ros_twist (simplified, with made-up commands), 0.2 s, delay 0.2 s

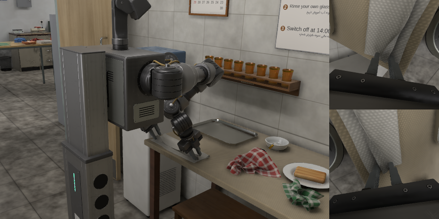R 367 -136 27, 49 -1 -87, 87 -1 49, 24. L 370 165 27, 48 0 -88, -88 1 -48, 24. Base. Camera -636 -1086 689, 61 73 -31, 77 -64 2

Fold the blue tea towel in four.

right_twist: {linear: {x: -0.027, y: 0.002, z: 0.014}, angular: {x: -0.01, y: 0.26, z: 0.00}}
right_gripper: {position: 0.024}
left_twist: {linear: {x: -0.034, y: 0.003, z: 0.025}, angular: {x: 0.00, y: 0.37, z: 0.00}}
left_gripper: {position: 0.024}
cmd_vel: {linear: {x: 0.000, y: 0.000}, angular: {z: 0.00}}
